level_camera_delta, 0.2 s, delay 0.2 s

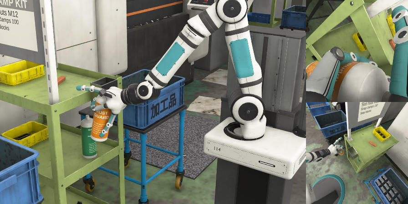R -229 627 1514, -86 39 33, 36 -2 93, 4, tips 0 -4 140, 90 -29 145, 5 6 140, -9 16 143, -107 -36 132. Camera 1523, 0 37 93, 100 0 0

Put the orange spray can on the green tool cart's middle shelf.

R500548500498503494499t500523479i500500500m498491494r504486494l506504505
